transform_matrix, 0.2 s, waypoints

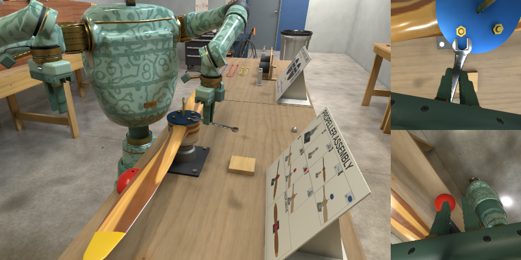R 389 -379 1167, 0 0 -100, -93 -36 0, 21. L 484 43 1056, -5 -2 -100, -40 92 0, 13. Base. Camera 1141 -484 1433, -73 52 -44, 58 81 0
right matrix: 0.360 -0.933 0.002 0.389 -0.933 -0.360 -0.002 -0.379 0.003 -0.001 -1.000 1.167; gripper: 0.021
left matrix: -0.916 -0.398 -0.045 0.484 -0.397 0.917 -0.018 0.043 0.049 0.001 -0.999 1.056; gripper: 0.013
base: 0.000 0.000 0.000

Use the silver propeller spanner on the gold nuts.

right matrix: 0.360 -0.933 0.002 0.389 -0.933 -0.360 -0.003 -0.379 0.003 -0.001 -1.000 1.167
left matrix: -0.904 -0.426 -0.045 0.484 -0.425 0.905 -0.020 0.046 0.049 0.001 -0.999 1.066; gripper: 0.007
